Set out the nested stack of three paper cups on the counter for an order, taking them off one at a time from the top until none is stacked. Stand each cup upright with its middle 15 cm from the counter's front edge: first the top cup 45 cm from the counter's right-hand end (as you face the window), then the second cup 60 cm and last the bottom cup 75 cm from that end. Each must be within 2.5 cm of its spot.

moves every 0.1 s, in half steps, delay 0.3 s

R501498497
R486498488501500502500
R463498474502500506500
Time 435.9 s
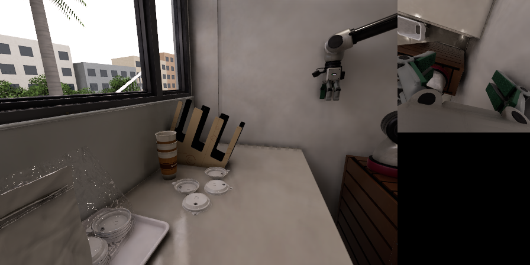C514 R660520484500600499536501593112

R438496456503500507500
R420496445505500511500
R412498439504500516500
R409498438505500517500
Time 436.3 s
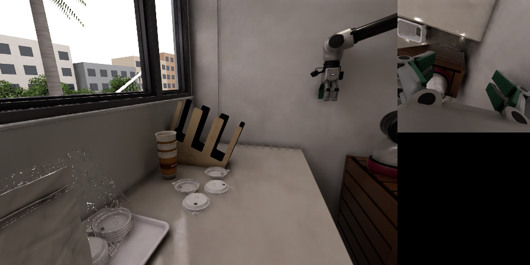C514 R655520481497600500536501593112

R409498438505500517500
R408498437506500519500
R406498437505500522500
R406498437506498524500
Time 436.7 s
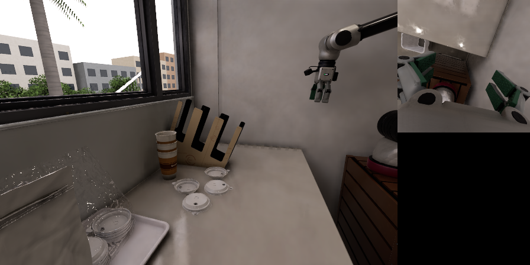C514 R636520468489599505537500593112

R407498439506498524500
R407496439506500526500
R405496438508500525500
R405496438508500525500
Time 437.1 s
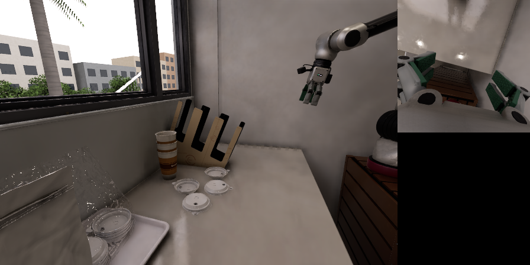C514 R616521455475596510536500593112

R407496439506498526500
R407494439507498527500
R406496442509500527500
R406498442509500527500
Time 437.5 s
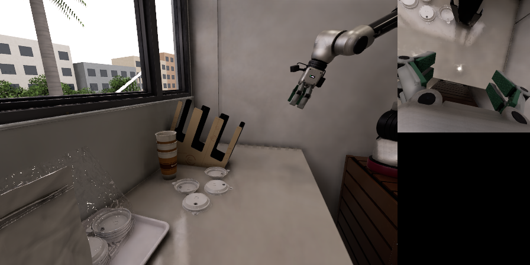C514 R596521442461590516537500593112

R403498445508498525500
R401498450508498525500
R398498458508498525500
R394498464508498525500
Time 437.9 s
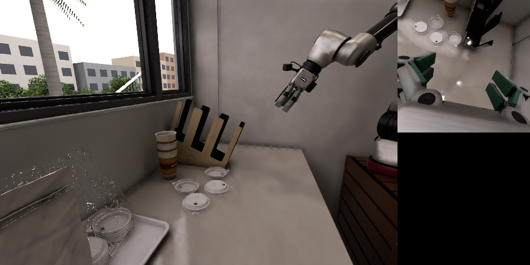C514 R576522430446581522537500593112

R391500472508498525500
R391502478508498525500
R392502485507498523500
R391502494507500523500
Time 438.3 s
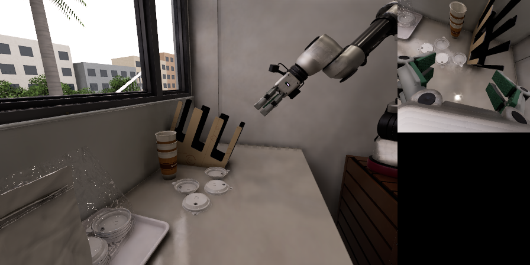C514 R553523421434570526537500593112

R390502501507500521500
R390502507507498521500
R391502513506498519500
R392502517507498517500
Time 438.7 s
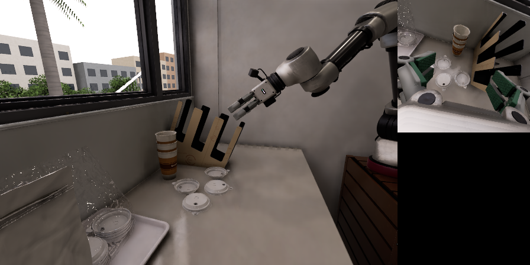C514 R530524418424558530537500593112

R392502521506498515500
R392502528503500512500
R394504531501500508500
R395504533
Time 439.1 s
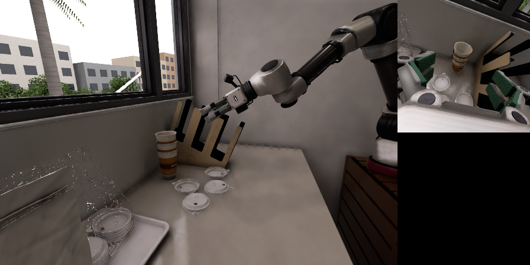C514 R506526421418548532537500593112

R400504535
R409504536
R423502532
R438500528
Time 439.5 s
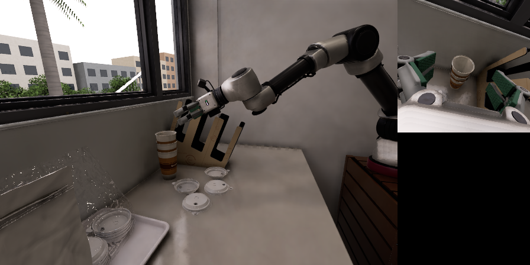C514 R483528427417545533537501593112

R462498518
hold
R500494504
hold
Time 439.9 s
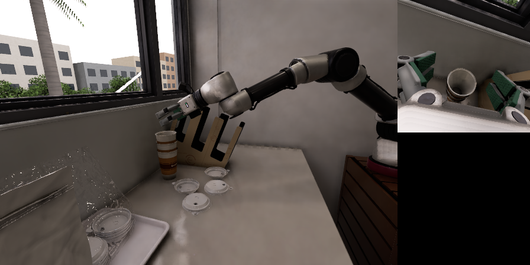C514 R468530432417545532537501593112

R501496502
hold
R501502502
R498524510499500498500
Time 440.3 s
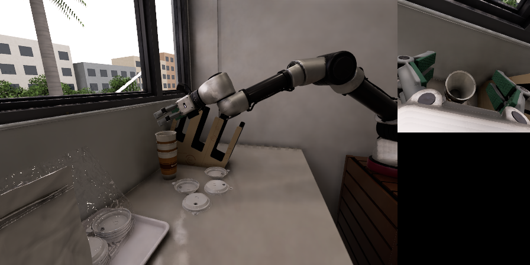C514 R467530433416544533537501593112

R494546518498500494500
R493558518497500493500
R491556515497500493500
R491546510
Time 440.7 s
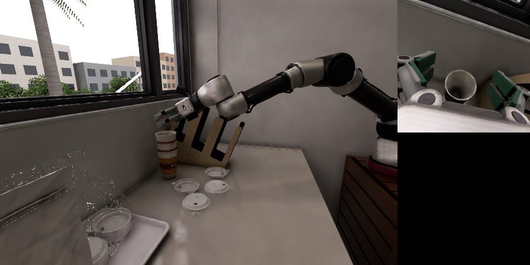C514 R466534434417545532537501593112

R494530507499500498500
R499512503
R503502501
hold
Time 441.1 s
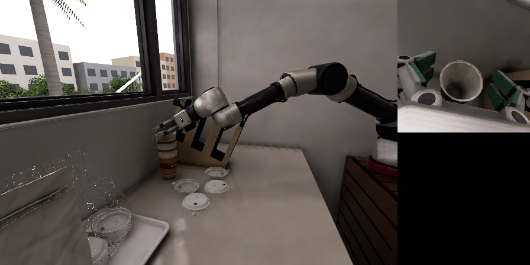C514 R463545437419549532537501593112

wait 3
R504494500
R504492500
R504492500
hold
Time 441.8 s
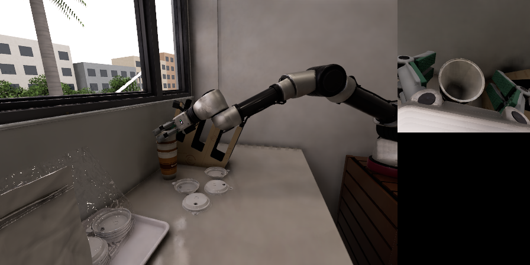C514 R463546437419550532537501593112

hold
R503496501500500500463
hold
hold
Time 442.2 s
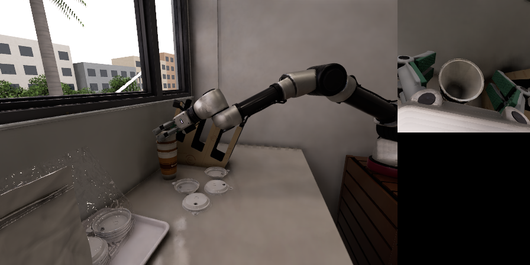C514 R464546437419550531537501593112

hold
hold
hold
hold
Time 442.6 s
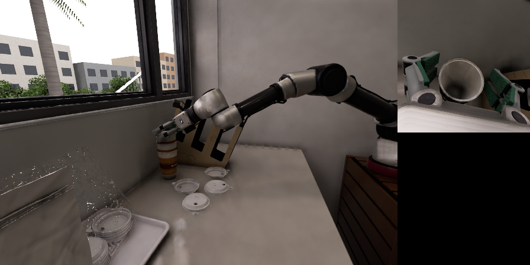C514 R463546437419550532537501593091

R502496499
R502494499
R502492499
R503490501
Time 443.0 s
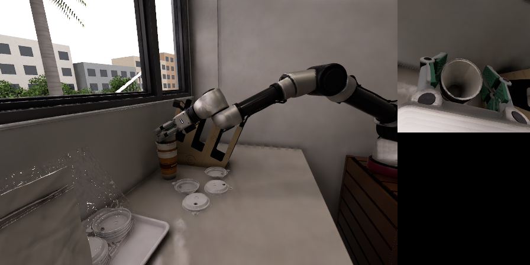C514 R464546437419550532537501593078

R504490500
R504490500
R503488501
R503488501
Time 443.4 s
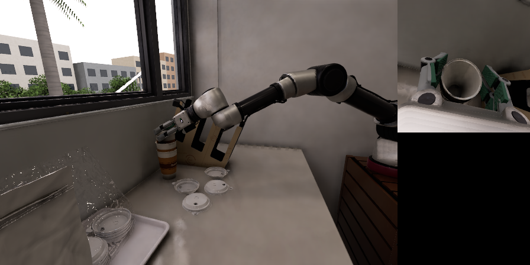C514 R463545437419550531537501593076

R503486501
R502482499
R504476498
R504472500
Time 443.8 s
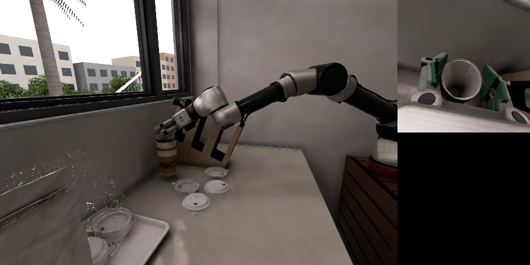C514 R464544437419550531537501593076

R504478500
hold
R502496499
hold
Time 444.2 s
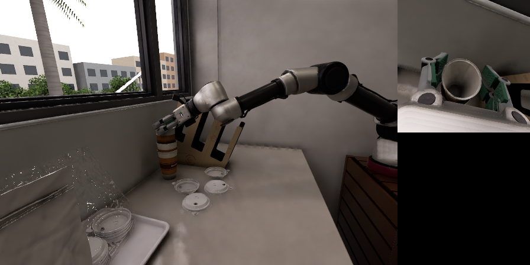C514 R464539437419550531537501593075

R503494501
R503472501
R503444501
R506418500
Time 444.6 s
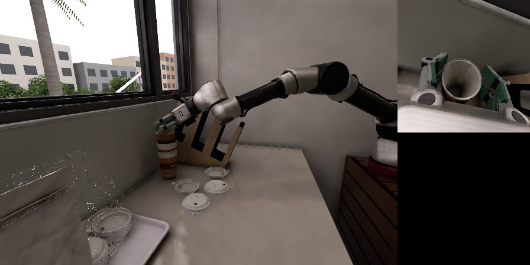C514 R464539437419550531537501593075

R510404498
R535416485500502500500
R569444473500504500500
R595468467500508500500
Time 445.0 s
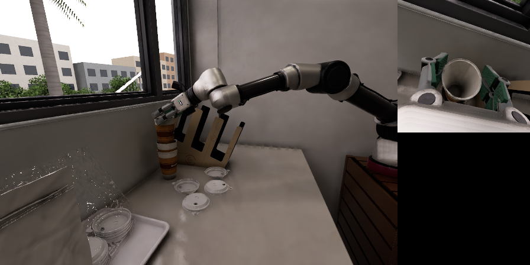C514 R464527437419550531537501593075

R603488466500510500500
R604502463499512498500
R605510467499514498500
R605514471499516498500
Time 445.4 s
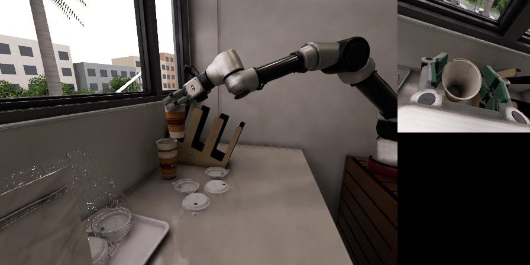C514 R478517431420549535540501592075

R605518476499518498500
R605524477499518498500
R604528480499520498500
R602532485499520498500
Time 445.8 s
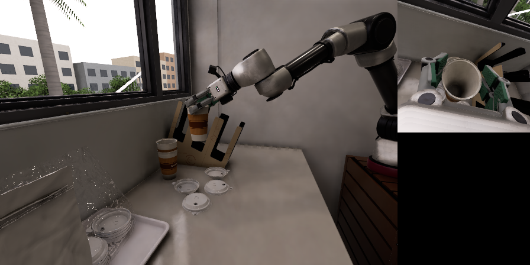C514 R500519424424549543550501587075

R601536488499520498500
R601538492499520498500
R599542493499520498500
R599544493500520500500
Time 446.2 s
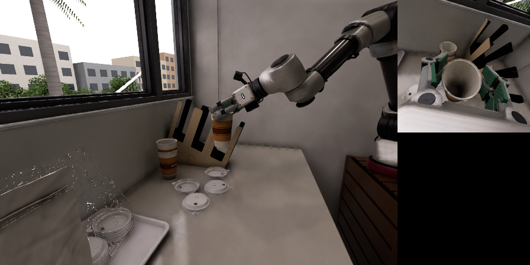C514 R522525420431550552561501580075

R597548494500518500500
R597550494499516498500
R595554495499516498500
R590560497501514497500
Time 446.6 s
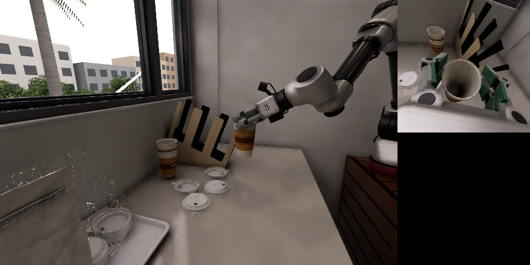C514 R543535418438549561571502571075

R580568499501512497500
R560570499
R540570498
R523560499
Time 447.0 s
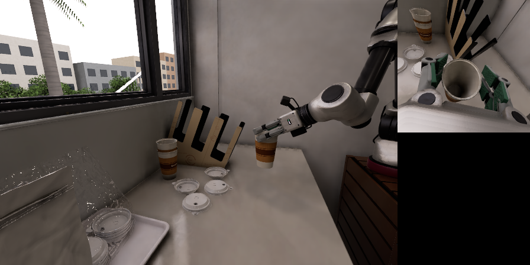C514 R562547418444549567577501564075

R511544500
R504522500
R503508501
hold
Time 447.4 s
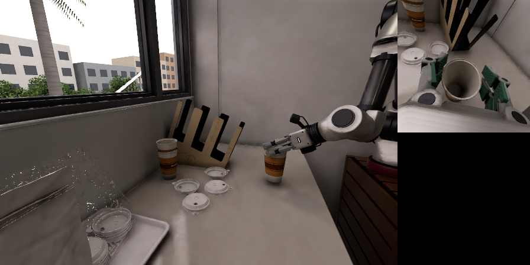C514 R569561417445549568578501562075

hold
R503498501498500501536
hold
R503496501500500500500
hold
